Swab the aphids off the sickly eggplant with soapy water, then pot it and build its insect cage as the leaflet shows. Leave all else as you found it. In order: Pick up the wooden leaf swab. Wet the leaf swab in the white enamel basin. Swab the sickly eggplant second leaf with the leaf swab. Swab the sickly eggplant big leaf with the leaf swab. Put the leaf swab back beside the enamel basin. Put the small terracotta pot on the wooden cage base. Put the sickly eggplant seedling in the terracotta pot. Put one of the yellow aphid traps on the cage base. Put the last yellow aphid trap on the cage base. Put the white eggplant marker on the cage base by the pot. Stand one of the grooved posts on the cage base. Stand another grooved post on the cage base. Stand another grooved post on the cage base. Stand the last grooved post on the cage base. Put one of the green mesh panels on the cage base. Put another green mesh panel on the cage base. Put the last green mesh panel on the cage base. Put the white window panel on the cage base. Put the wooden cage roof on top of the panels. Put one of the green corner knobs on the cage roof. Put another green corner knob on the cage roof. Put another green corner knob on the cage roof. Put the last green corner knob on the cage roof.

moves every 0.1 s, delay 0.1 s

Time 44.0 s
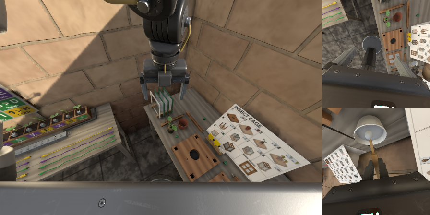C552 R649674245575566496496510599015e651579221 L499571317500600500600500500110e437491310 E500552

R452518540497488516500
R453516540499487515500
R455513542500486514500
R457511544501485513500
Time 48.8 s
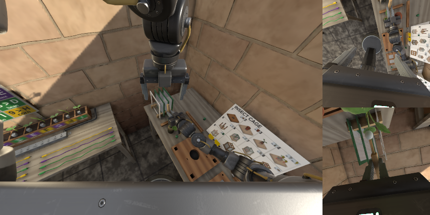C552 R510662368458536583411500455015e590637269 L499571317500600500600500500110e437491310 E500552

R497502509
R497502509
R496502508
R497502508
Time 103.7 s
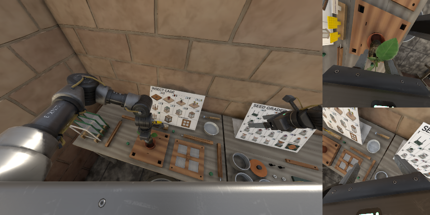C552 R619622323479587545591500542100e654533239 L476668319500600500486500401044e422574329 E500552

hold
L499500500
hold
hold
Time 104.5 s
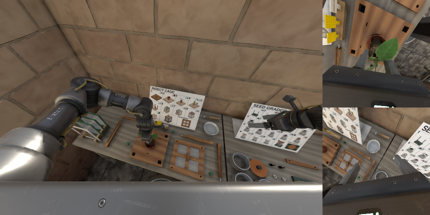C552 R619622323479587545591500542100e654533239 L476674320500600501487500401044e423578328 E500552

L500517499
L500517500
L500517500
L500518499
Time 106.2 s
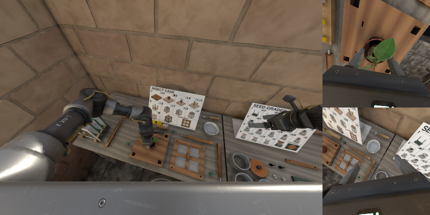C552 R619622323479587545591500542100e654533240 L476688320500600501487501401066e424588325 E500552

L500479501
L499469501
L500464502
L501463511500501500500
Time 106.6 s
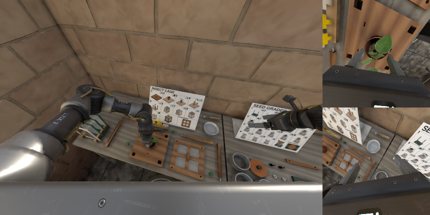C552 R619622323479587545591500542100e654533240 L476677320500600501487501401066e423581328 E500552

L502467524500502500500
L503477538500504500500
L505488548500505499500e507480505
L505499556500505499500e511489503
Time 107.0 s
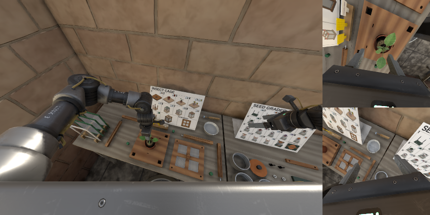C552 R619622323479587545591500542100e654533240 L477667331500600501483501401066e423571330 E500552

L504505558500505499500e517497502
L504510558501505500500e525501501
L504513554501504500500
L502517541501503500500
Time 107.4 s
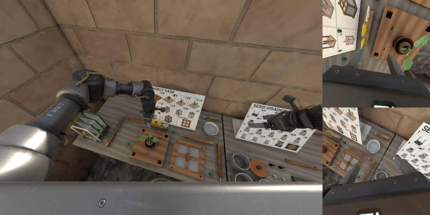C552 R619622322479587545591500542100e654533239 L479670355501600501476501403066e433571330 E500552

L501519525501502499500
L500517511
L498512504501501500500
L499506500
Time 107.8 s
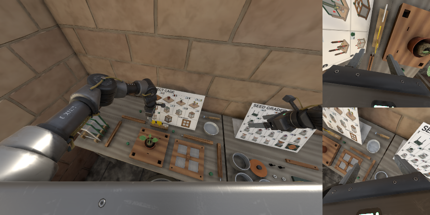C552 R619622323479587545591500542100e654533239 L479677364502600501473501404066e439575329 E500552

hold
hold
hold
L500500500
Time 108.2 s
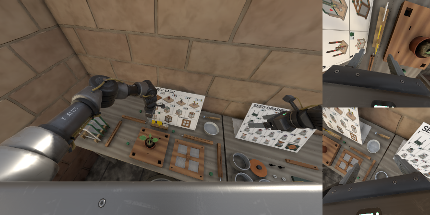C552 R619622323479587545591500542100e654533240 L479677364502600501473502404066e439576329 E500552

L500505499500500500460
L500515497501500501460
L500522496501500501460
L500525498501500500467
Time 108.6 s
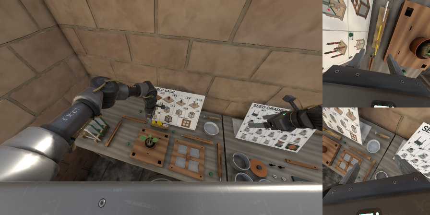C552 R619622323479587545591500542100e654533240 L480681363501600502473502404049e441579328 E500552

L500522500
L500517500500500500500
L499509501
L499504500
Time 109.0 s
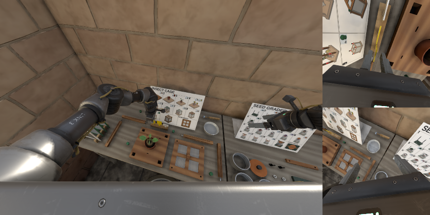C552 R619622323479587545591500542100e654533239 L480690363501600502473502404024e444585326 E500552

hold
hold
hold
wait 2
L500500500500500500476
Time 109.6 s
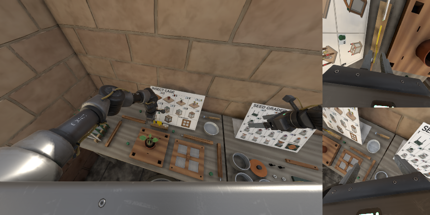C552 R619622323479587545591500542100e654533240 L480690363501600502473502404024e444585326 E500552

hold
hold
hold
L499495499
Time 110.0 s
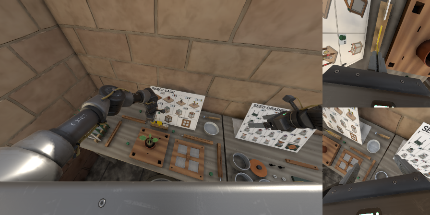C552 R619622323479587545591500542100e654533239 L480690364501600503473503404002e444585326 E500552

L499487499
L498479496
L497475491
L493475480
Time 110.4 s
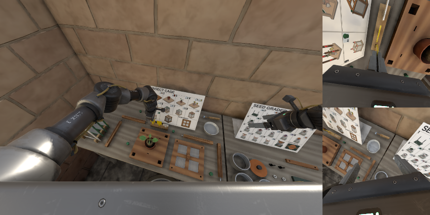C552 R619622323479587545591500542100e654533239 L479683362501600503473503404002e438580328 E500552

L487480468499500501500e467483506
L483487459498500501500e465488503
L482493455e466494500
L483500460
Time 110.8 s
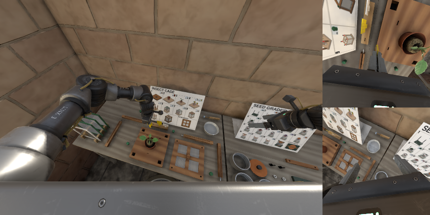C552 R619622323479587545591500542100e654532239 L473676347500600502473502404002e424575329 E500552

L486506469
L492509481
L497510491499500501500
L500507498
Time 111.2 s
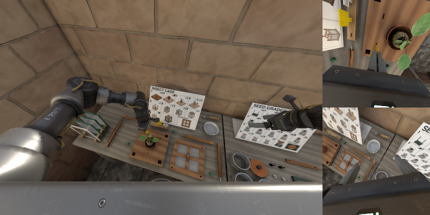C552 R619622323479587545591500542100e654532240 L470680338499600501473500404002e419577328 E500552

L500504500
hold
hold
hold
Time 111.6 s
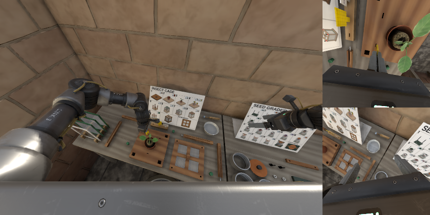C552 R619622323479587545591500542100e654532240 L469680338499600501473500404002e419578328 E500552

hold
hold
L500502501
L499504501
L499505501
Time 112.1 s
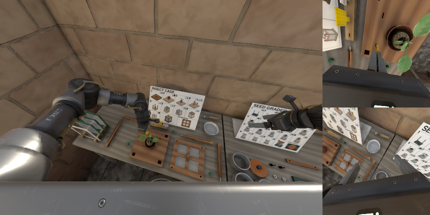C552 R619622323479587545591500542100e654532239 L469681338499600500473500404002e420578328 E500552

L499504501
L499504501
L499503500
L500503500
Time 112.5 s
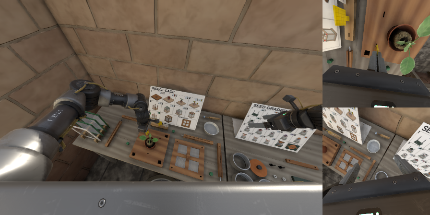C552 R619622323479587545591500542100e654532240 L469683339499600500473500404002e420580328 E500552

L500502500
L500502500
L499503500
L499504500
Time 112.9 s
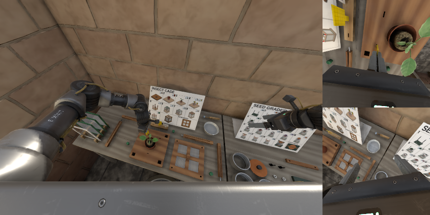C552 R619622323479587545591500542100e654532240 L469684339500600500473500404002e420580328 E500552

L499505500500500500500
L499506500
L499506500
L499505500
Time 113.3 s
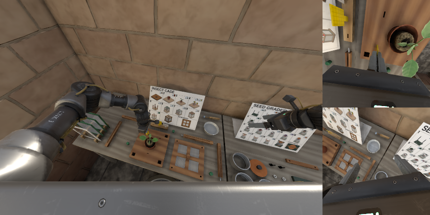C552 R619622323479587545591500542100e654532239 L469686339500600500473500404002e420582327 E500552

L499505501
L499505501
L499505501
L499505501
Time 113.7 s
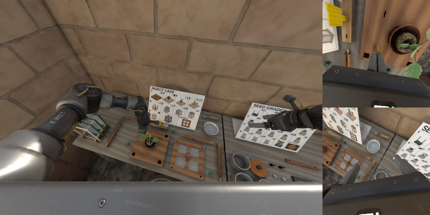C552 R619622323479587545591500542100e654532240 L469688339500600500473500404002e420583327 E500552

L498505501
hold
L499500500500500500500
hold
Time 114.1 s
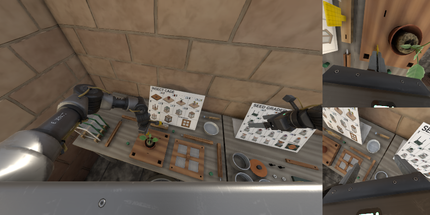C552 R619622323479587545591500542100e654532240 L469689339501600500473500404002e420584327 E500552

hold
hold
hold
hold
L499500500500500501522
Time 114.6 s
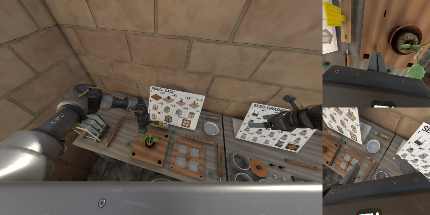C552 R619622323479587545591500542100e654532240 L469689339501600500473500404002e420584326 E500552

hold
hold
hold
L500498500
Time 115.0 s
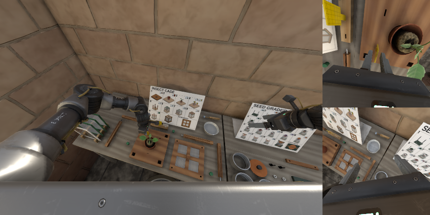C552 R619622323479587545591500542100e654532239 L469689339500600500473500404024e421584326 E500552

L500489500
L500478501
L503468504500500499500
L507466509499500497500
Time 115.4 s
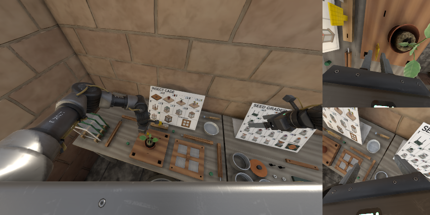C552 R619622323479587545591500542100e654532239 L469683339500600500473500404024e419579328 E500552

L518472523497500491500
L529483537495500486500
L535493544494499484500
L535501542494500484500
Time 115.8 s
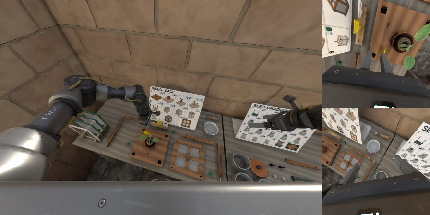C552 R619622323479587545591500542100e654532240 L478673350514599495473499404024e422575329 E500552

L529507532495500486500
L522510521497500490500
L513511510499500494500
L507509504
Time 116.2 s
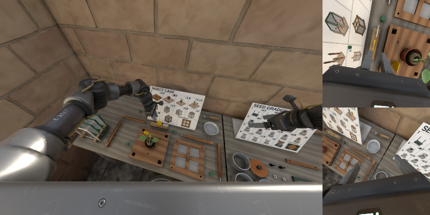C552 R619622322479587545591500542100e654532239 L489676362531595488473497404024e432580328 E500552

L501506501
hold
hold
hold
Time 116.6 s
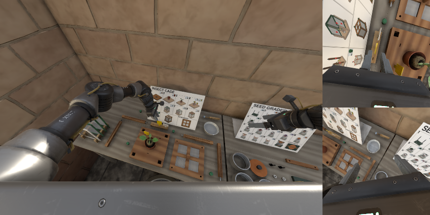C552 R619622323479587545591500542100e654532239 L490678362532594489473498404024e433581328 E500552

hold
L503510500499499500500
L505520499
L508526497
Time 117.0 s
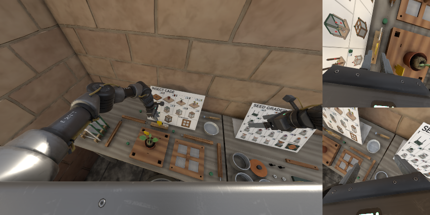C552 R619622323479587545591500542100e654532240 L491682362532594488474497404024e437584327 E500552

L508525497
L506520498
L503513498
hold
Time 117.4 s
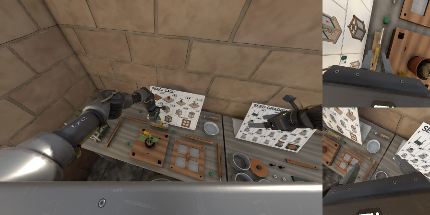C552 R619622323479587545591500542100e654532240 L493690361532594488474497404024e444590324 E500552

hold
L500500501
hold
hold
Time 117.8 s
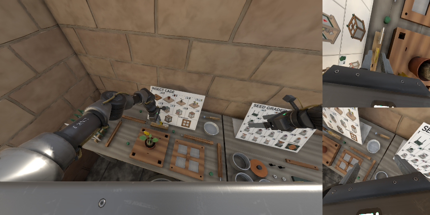C552 R619622323479587545591500542100e654532239 L493690361532594488474497404024e445590323 E500552

hold
L500499500500500499476
hold
L499500500
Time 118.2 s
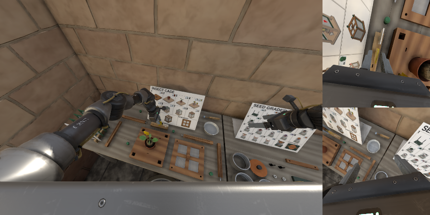C552 R619622323479587545591500542100e654532240 L493690361533594488474497404012e444590324 E500552

hold
hold
hold
L500496500
L501487500
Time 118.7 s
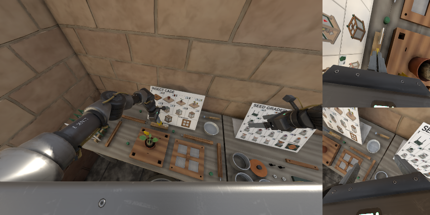C552 R619622323479587545591500542100e654532240 L493690361533594488474497404002e444590324 E500552

L501478496
L501472490e470479510
L501474477
L502480462501501500500
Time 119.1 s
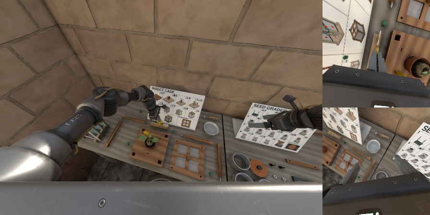C552 R619622323479587545591500542100e654532239 L494681359532594489474498404002e433583327 E500552

L502488452
L502494449501501499500
L502501455
L502508465500500499500
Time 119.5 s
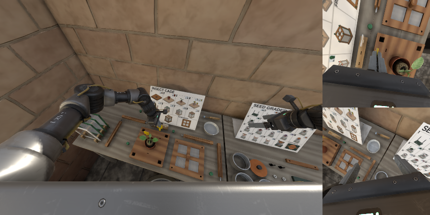C552 R619622323479587545591500542100e654532240 L495677340533594491473500404002e420585326 E500552

L502511479
L500512489
L500507496
hold
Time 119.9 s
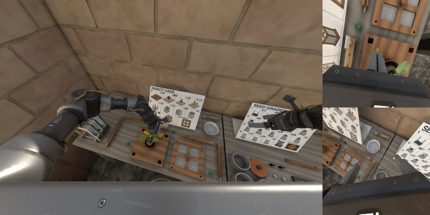C552 R619622323479587545591500542100e654532239 L495681332533594490473500404002e418589324 E500552

hold
hold
L500501500
L499503500
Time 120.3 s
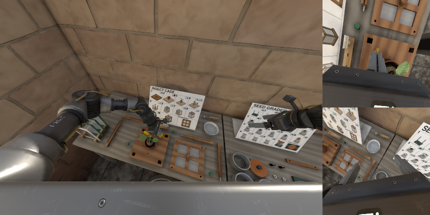C552 R619622323479587545591500542100e654532240 L495681332533594490473500404002e418589324 E500552

L498505499501501500500
L497505498
L498504498
L499503499e502499501
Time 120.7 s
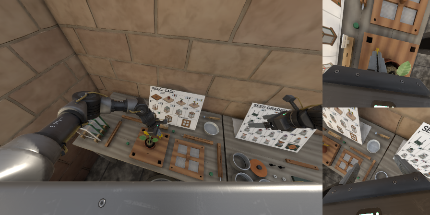C552 R619622323479587545591500542100e654532240 L494683331533594491472500404002e418590323 E500552

L500503500
L499503499500500501500
L499503499
L498503499
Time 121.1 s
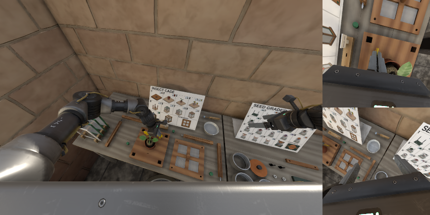C552 R619622323479587545591500542100e654532239 L494684331533594491472501404002e418590324 E500552

L498504500
L498504500
L498505499
L498506499
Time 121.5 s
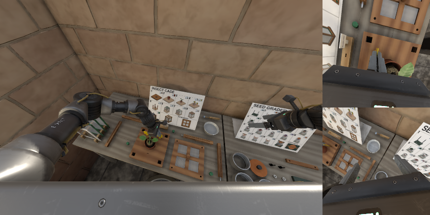C552 R619622323479587545591500542100e654532239 L494686331533594491472501404002e419591323 E500552

L498506499
L498506499
L498506500
L498506500
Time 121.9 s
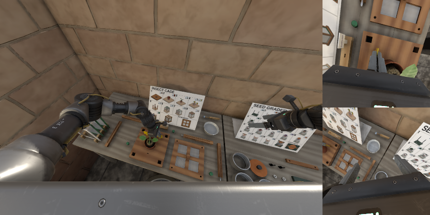C552 R619622323479587545591500542100e654532239 L494688331533594491472501404002e419592323 E500552

L498506499
L498506499
L498505499
L499500500500500500500
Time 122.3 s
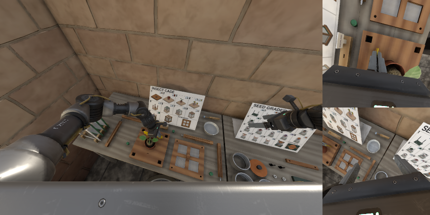C552 R619622323479587545591500542100e654532240 L494689332533594492472501404002e420593323 E500552

hold
L499500500
hold
hold
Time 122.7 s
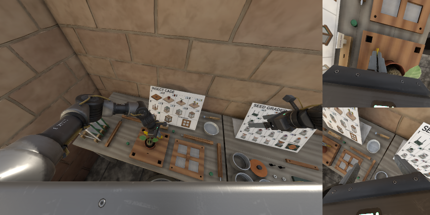C552 R619622322479587545591500542100e654532239 L494689331533594491472501404002e419593322 E500552

hold
hold
hold
hold
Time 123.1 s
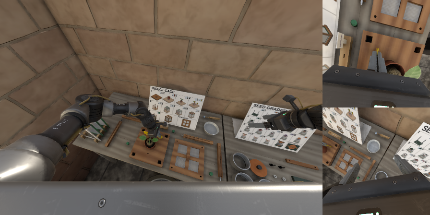C552 R619622323479587545591500542100e654532239 L494689331533594492473501404002e419593322 E500552

R500500500500500500460 L498500499499500501515
R500500500500500500460 L498500499499500501512
R499500500500500500460
R499499499500500500460
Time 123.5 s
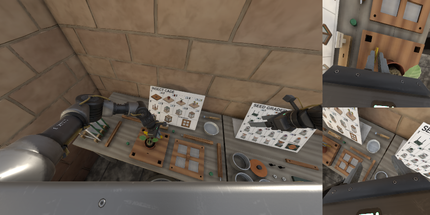C552 R619622323479587545591500542062e654533240 L494689331533594491473500404014e419593322 E500552

R499499499500500500460
R500500500500500500469
hold
R500500500
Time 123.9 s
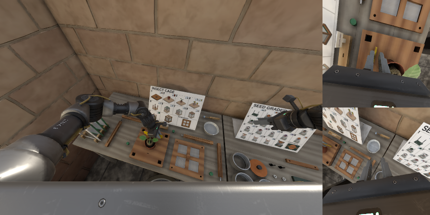C552 R619622323479587545591500542024e654533240 L494689331533594491473500404014e420593322 E500552

R499501501500501501500 L499497500
R496507503498502505500 L495487501
R492517506497504509500 L492476502
R487533508495504510500 L490466504
